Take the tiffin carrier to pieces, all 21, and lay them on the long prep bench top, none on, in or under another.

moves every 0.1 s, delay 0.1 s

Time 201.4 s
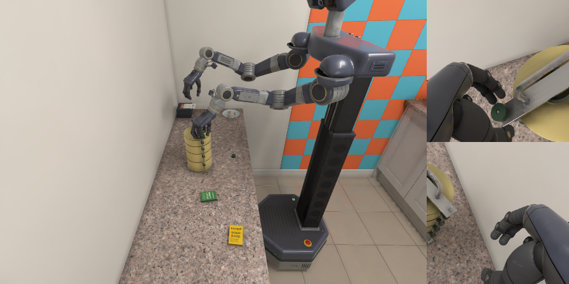C536 R468632544500600500421500438041t515519625i524575625m506575625r490540566l479539560e551616588 L481654477500600500595500530038t515480624i524427625m506427625r490460566l479461559e578624504

L501499498500528500500
L501499499500527500500
L501500499500525500500
L501500499500524500500e483497492
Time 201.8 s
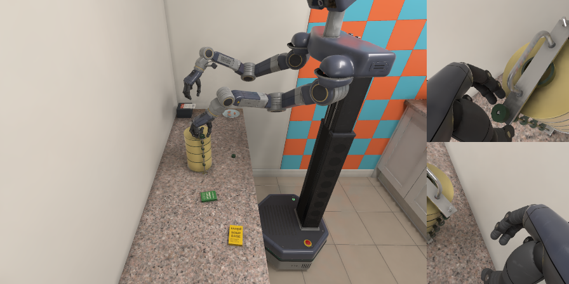C536 R468632544500600500421500438041t515519625i524575625m506575625r490540566l479539560e551616588 L481654476500600500598500482038t515480624i524427625m506427625r490460566l479461559e572626499

L502499499500522500500
L502499499501513500500
hold
hold
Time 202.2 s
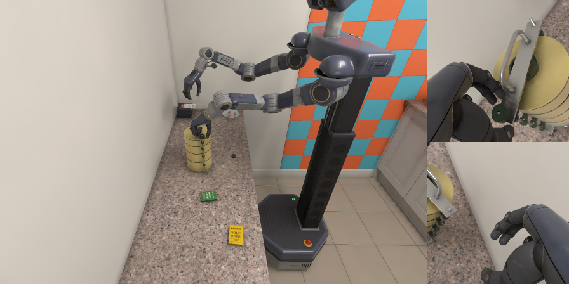C536 R468632544500600500421500438041t515519625i524575625m506575625r490540566l479539560e551616588 L481654476500600501591500458038t515480624i524427625m506427625r490460566l479461559e568625497

Lt500496500i500504500m500504500
Lt500495500i500505500
Lt500495500i500505500m500505500
Lt500496500i500505500m500505500
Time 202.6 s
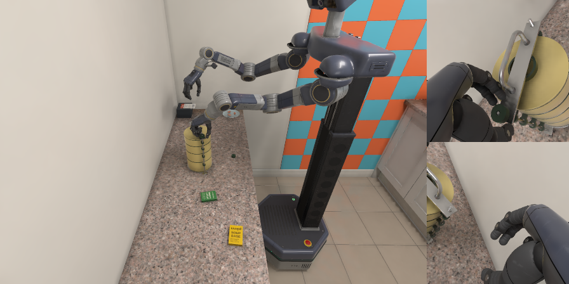C536 R468632544500600500421500438041t515519625i524575625m506575625r490540566l479539560e551616588 L482654476500600501591500458032t515477624i524430625m506430625r490460566l479461559e568625498

Lt500496500i500505500m500505500
Lt500496500i500505500m500505500
Lt500496500i500505500m500505500
Lt499500500i500505500m500505500
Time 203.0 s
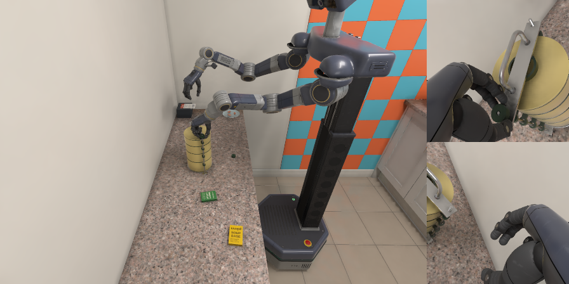C536 R468632544500600500421500438041t515519625i524575625m506575625r490540566l479539560e551616588 L481654476500600501591500458021t515472625i524436625m506436625r490460566l479461559e568625498

L501500499500499500500i500505500m500499500
L501500499500492500500i500505500
L502500499500484500500t500494499i500501500m500503499
L502500499500481500500t501488497i499502498m500506498r500500498l500500498
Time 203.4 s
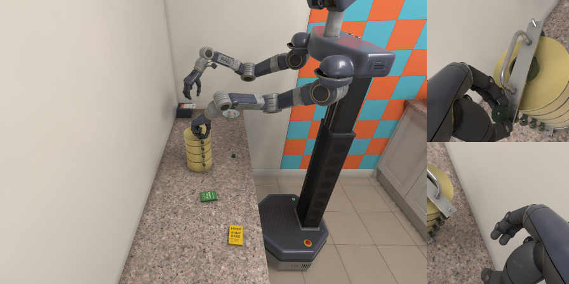C536 R468632544500600500421500438041t515519625i524575625m506575625r490540566l479539560e551616588 L481654477500600501593500463020t515473625i524441626m506436626r490460566l479461559e569625498

L502500499500481500500t502491498i499501499r500500497l501500497
L502499499500481500500t502492498i499503499e511497508
L501499499499481500500t502491498i499504499m499507498r500500497l501499497e509495508
L501499499499481500500t502490497i499506498m499508497r500500497
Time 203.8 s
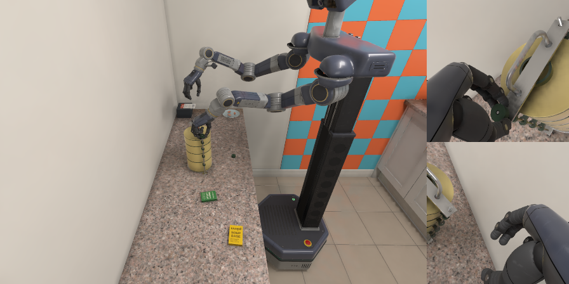C536 R468632544500600500421500438041t515519625i524575625m506575625r490540566l479539560e551616588 L481654477500600501600500495017t515470624i524440626m507436626r490460563l479461556e576625502

L502499499500481500500t502488497m499509497l500500498
L502499498500481500500t501490497m500508497r500500497l500500498
L502500499500481500500t501489497m500509497l500500498
L502500499500481500500t501488497i499507498r500499497l500499498
